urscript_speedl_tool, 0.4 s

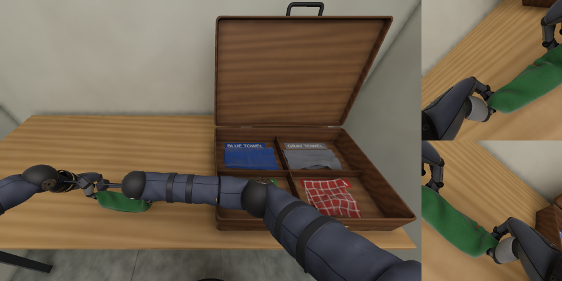R -219 603 293, -7 98 -20, -2 20 98, 1, tips 15 38 124, 23 54 125, 6 55 124, -10 43 56, -22 42 50. L -415 602 306, 2 98 -21, -13 -21 -97, 0, tips 15 -44 122, 24 -56 125, 6 -55 124, -10 -42 56, -22 -42 51. Base. Head 0 45. Camera 686, 0 71 71, 100 0 0

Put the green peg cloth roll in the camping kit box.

speedl(in_tool([0.000, 0.000, -0.005, 0.01, 0.00, 0.00]), a=5) # right
rq_move(255) # right
set_thumb([0.000, 0.000, 0.000]) # right
set_index([0.000, 0.000, 0.000]) # right
set_middle([0.000, 0.000, 0.000]) # right
set_ring([0.000, 0.000, 0.000]) # right
set_little([0.000, 0.000, 0.000]) # right
speedl(in_tool([0.001, 0.000, -0.004, 0.00, 0.00, 0.00]), a=5) # left
rq_move(255) # left
set_thumb([0.000, 0.000, 0.000]) # left
set_index([0.000, 0.000, 0.000]) # left
set_middle([0.000, 0.000, 0.000]) # left
set_ring([0.000, 0.000, 0.000]) # left
set_little([0.000, 0.000, 0.000]) # left
set_base([0.000, 0.000, 0.000])
set_head([0.00, 0.00])
